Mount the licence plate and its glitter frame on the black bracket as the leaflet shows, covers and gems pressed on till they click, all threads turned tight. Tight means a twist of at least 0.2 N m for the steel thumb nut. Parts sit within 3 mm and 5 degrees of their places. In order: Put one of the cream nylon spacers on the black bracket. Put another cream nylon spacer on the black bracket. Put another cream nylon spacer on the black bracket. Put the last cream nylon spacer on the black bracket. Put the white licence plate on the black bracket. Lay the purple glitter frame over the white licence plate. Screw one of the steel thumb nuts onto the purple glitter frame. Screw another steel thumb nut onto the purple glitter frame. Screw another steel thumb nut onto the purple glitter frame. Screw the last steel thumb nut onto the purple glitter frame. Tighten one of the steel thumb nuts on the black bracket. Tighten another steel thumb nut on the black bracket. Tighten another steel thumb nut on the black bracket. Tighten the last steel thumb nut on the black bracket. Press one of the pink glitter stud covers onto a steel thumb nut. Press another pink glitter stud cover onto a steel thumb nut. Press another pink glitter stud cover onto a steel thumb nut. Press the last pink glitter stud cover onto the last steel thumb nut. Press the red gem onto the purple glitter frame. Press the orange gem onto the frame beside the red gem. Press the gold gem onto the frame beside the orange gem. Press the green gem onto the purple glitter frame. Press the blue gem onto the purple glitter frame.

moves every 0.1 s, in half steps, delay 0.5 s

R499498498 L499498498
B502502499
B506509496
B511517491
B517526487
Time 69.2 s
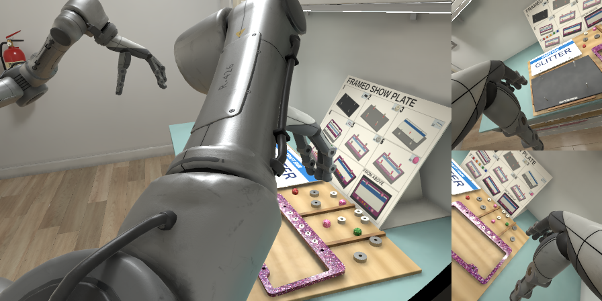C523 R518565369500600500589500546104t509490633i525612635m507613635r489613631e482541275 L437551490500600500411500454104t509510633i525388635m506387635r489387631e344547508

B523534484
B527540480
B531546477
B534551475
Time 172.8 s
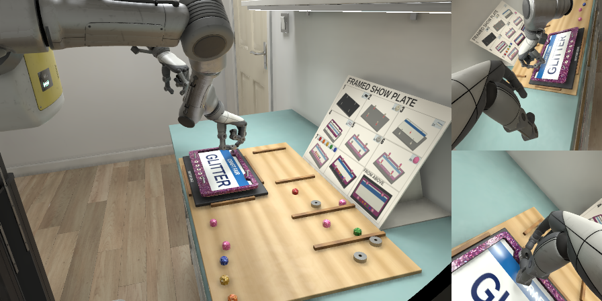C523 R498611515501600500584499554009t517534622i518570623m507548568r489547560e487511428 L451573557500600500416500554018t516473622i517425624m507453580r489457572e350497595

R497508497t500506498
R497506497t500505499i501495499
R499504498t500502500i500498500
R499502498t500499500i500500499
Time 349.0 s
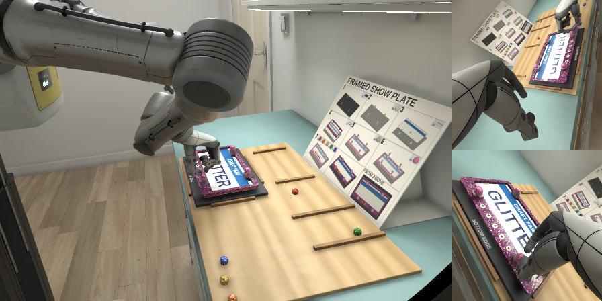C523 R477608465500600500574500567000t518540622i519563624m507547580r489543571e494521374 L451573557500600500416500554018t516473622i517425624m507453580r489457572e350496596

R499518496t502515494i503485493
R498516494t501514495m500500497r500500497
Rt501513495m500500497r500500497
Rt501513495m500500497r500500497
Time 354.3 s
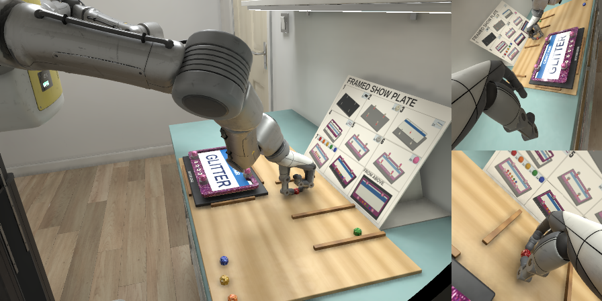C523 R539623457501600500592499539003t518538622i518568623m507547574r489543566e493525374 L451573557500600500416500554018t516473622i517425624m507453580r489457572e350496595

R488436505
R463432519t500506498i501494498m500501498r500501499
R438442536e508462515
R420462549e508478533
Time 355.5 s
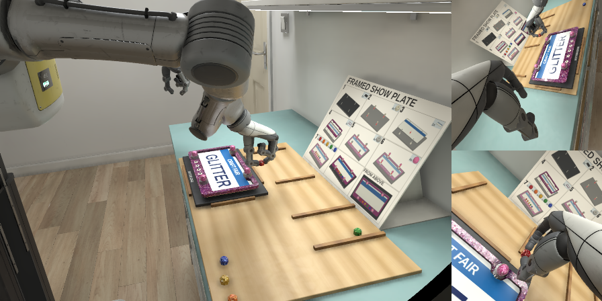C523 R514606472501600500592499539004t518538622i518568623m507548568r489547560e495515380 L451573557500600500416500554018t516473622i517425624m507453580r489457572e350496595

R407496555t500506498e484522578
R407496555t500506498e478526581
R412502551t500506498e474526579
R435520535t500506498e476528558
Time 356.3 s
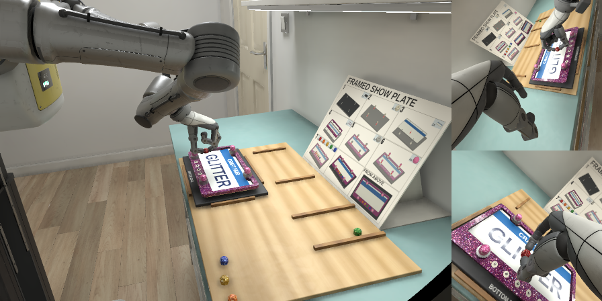C523 R474605496501600500592499539004t518538622i518568623m507548568r489547560e491524410 L451573557500600500416500554018t516473622i517425624m507453580r489457572e350496595

Rt500505498
Rt500505498
R499506498t500506498
R499512498t500506498
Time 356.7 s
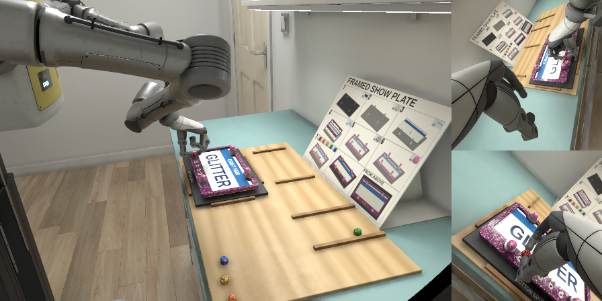C523 R468610501501600500592499539004t518538622i518568623m507548568r489547560e487529419 L451573557500600500416500554018t516473622i517425624m507453580r489457572e350496595

R497514497t500506498
R499512496t500506498
R500510497t500506498
R499506498t500506498
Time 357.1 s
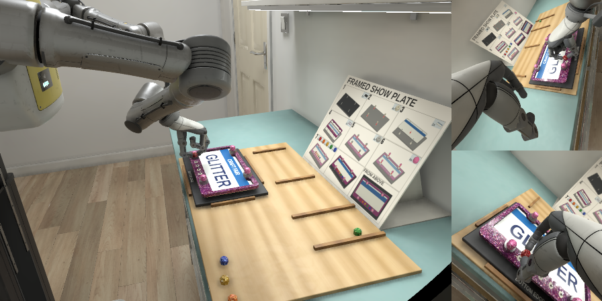C523 R468610500501600500592499539004t518538622i518568623m507548568r489547560e487529419 L451573557500600500416500554018t516473622i517425624m507453580r489457572e350496595

R499504498t499506498
R499504498t499505498
Rt499505498
Rt499505498
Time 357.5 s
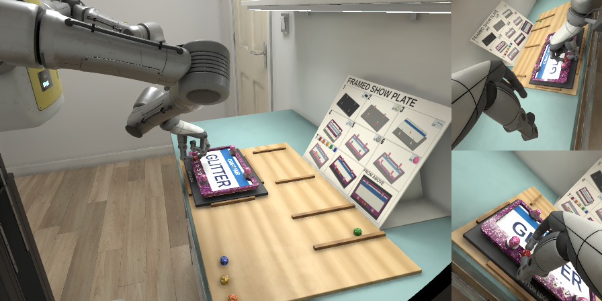C523 R467613500501600500592499539004t518538622i518568623m507548568r489547560e487532418 L451573557500600500416500554018t516473622i517425624m507453580r489457572e350496595

Rt499506499
Rt499506499
Rt500504499i501495499
Rt500501499i500498499
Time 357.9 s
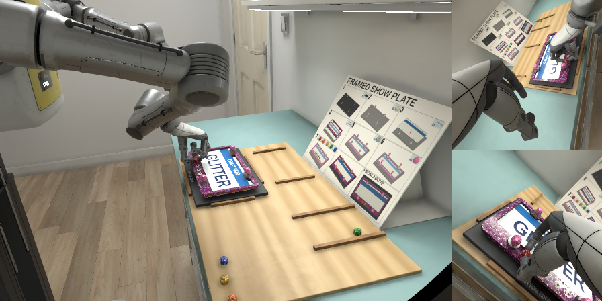C523 R468615500501600500592499539004t518538622i518568623m507548568r489547560e486533419 L451573557500600500416500554018t516473622i517425624m507453580r489457572e350496595

Rt500500499i500501500
Rt500499500
Rt500499500i500501500
Rt500499500i500501500
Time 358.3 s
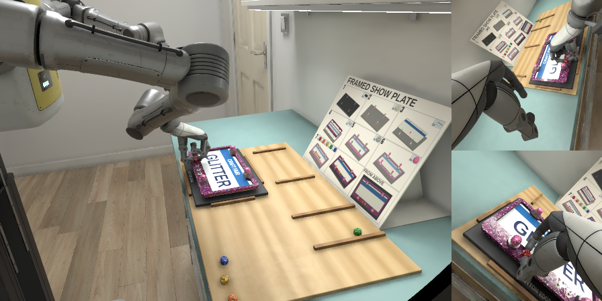C523 R468615500501600500592499539004t518538622i518568623m507548568r489547560e486533419 L451573557500600500416500554018t516473622i517425624m507453580r489457572e350496595

Rt500497500i500503500
hold
Rt499496500m500499504r500498503
Ri499500500m500499507r500497507
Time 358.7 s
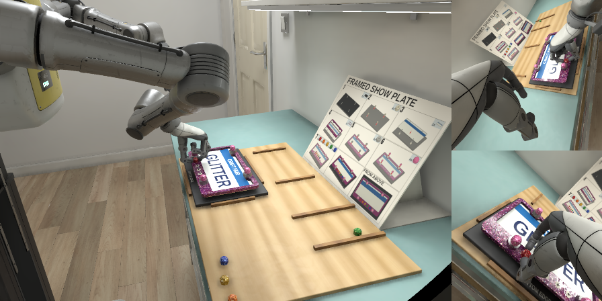C523 R468615500501600500592499539006t517537622i518569623m507548568r489547560e486533419 L451573557500600500416500554018t516473622i517425624m507453580r489457572e350496595

Rt500497500i500499500m500498508r500497507
R502494499m500500507r500499506
R503488500m500500505r500500504
R502478499r500500503e505480503
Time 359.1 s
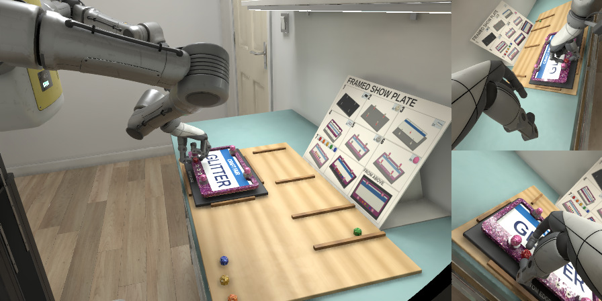C523 R468615500501600500592499539010t517534622i518572623m507548568r489547560e486533419 L451573557500600500416500554018t516473622i517425624m507453580r489457572e350496595

R499470496t500501501i500499501m499500502
R499478496t501504501i500496501
R499494496i500495500
Rt501505500i500494500
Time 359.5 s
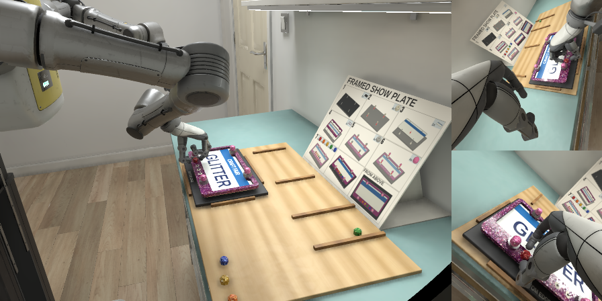C523 R468614501501600500592499539012t516531622i518571623m507547578r489544569e486533418 L451573557500600500416500554018t516473622i517425624m507453580r489457572e350496595

R499502498t501506500i501494500
R499502498t501506500i501495500
R499502498t501506500i501494500
R499502498501500502500t501506500i500494500
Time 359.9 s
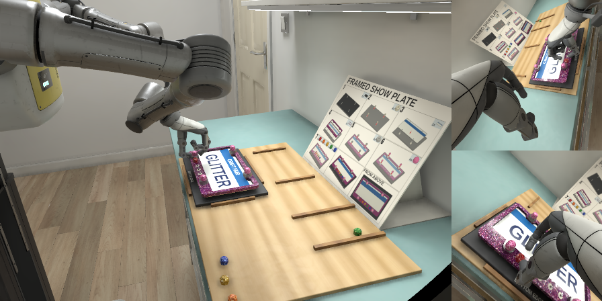C523 R468610500501600500592499539009t517533623i518569624m506546580r489544571e487529418 L451573557500600500416500554018t516473622i517425624m507453580r489457572e350496595

R497502497t501505500i500494500
R499506496t500502499i500497498
R499512496t500505498i501494497m500501499r500500499
R497516497t500504498m500500497r500500498
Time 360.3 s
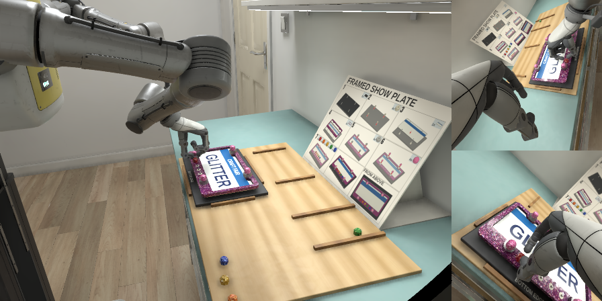C523 R468611500501600500592499539000t518540623i519563624m506546580r489544571e487529418 L451573557500600500416500554018t516473622i517425624m507453580r489457572e350496595

R496518495t500504499r500500497
Rt500503499m500500497
Rt500503499r500500498
hold
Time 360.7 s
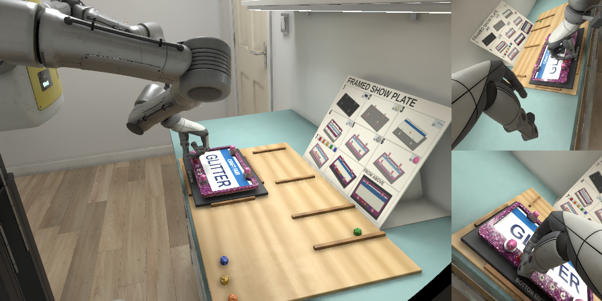C523 R468611500500600501592500539000t519545622i519559624m506546580r489544571e487530418 L451573557500600500416500554018t516473622i517425624m507453580r489457572e350496596

Rm500500499
R495510494i501496499
R495486486t499498500i500501500m500500501r500500501
R499462472t498490501i499508501m500500502r500500503e514470485
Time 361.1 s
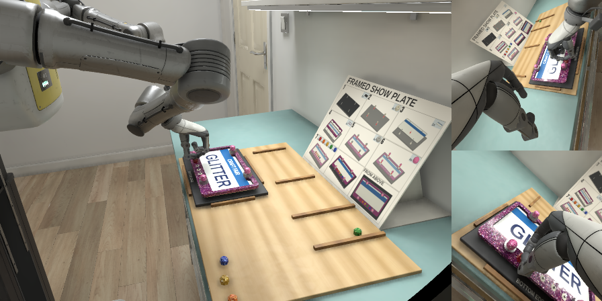C523 R469612501501600501592499539000t519546621i519558622m507547576r489544568e487531418 L450573557500600500416500554018t516473622i517425624m507453580r489457572e350496596

R508456440t498485501i498513501m500500502r500500504e524462455
R516470409t498487501i498512501m500500502e526472424
R520488392m500500502e522482409
R520500389m500500502e516486403
R520504389m500500502e509488401
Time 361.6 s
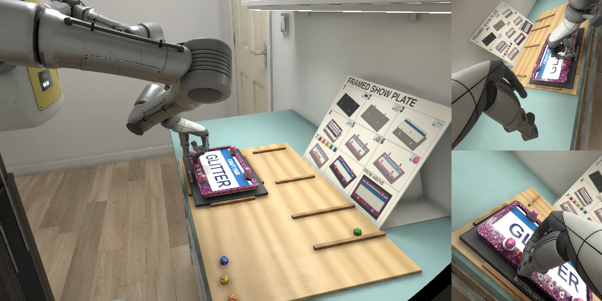C523 R468610499500600501592500539000t519544621i520559623m507547576r489544568e488530417 L451573558500600500416500554018t516473622i517425624m507453580r489457572e350496596

R519506391e506486394
R519506391e498484395
R519504391e491482393
R520504389e483480393
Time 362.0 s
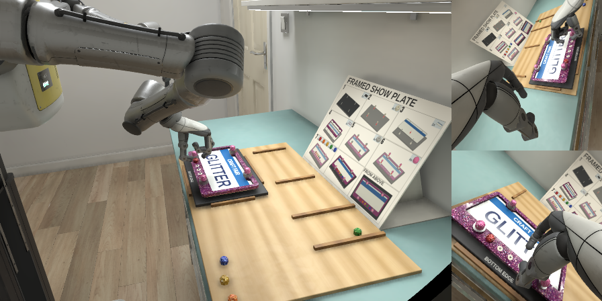C523 R472605480500600501592499539013t516530622i518572624m507547579r489544571e493524402 L451573557500600500416500554018t516473622i517425624m507453580r489457572e350496595

R519506391e478476389
R520506392e469474389
R520506392e460474394
R520506389e455466394 Le497510503
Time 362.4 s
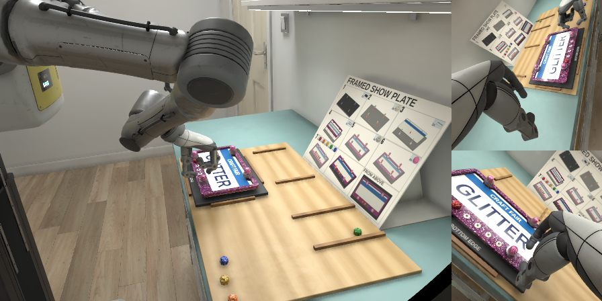C523 R477606457500600501592499539014t516529622i518572624m507547580r489544571e494521379 L451573557500600500416500554018t516473622i517425624m507453580r489457572e350496595

R519506391
R519504391e428480390
R520504389e421476394
R520506389e424464410
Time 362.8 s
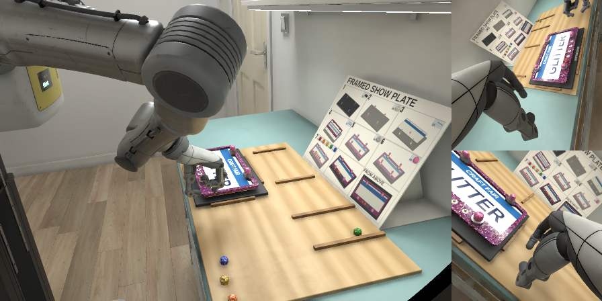C523 R481607433500600501592500539014t516529622i518572624m507547580r489544571e489516354 L451573557500600500416500554018t516473622i517425624m507453580r489457572e350496595

R520506392
R520506392e420470427
R520504392
R519506391500502497500
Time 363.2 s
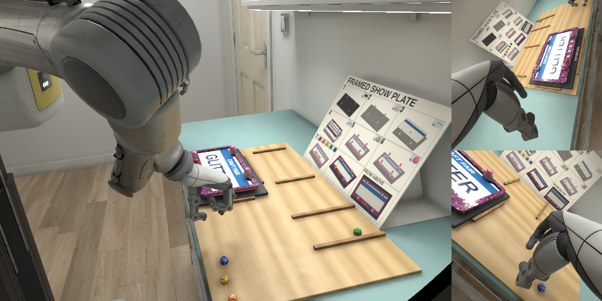C523 R486609410500600500592500539014t516529622i518572624m507547580r489544571e477510330 L451573557500600500416500554018t516473622i517425624m507453580r489457572e350497595

R518510396
R514526422500500500500
R507536451
R503526476
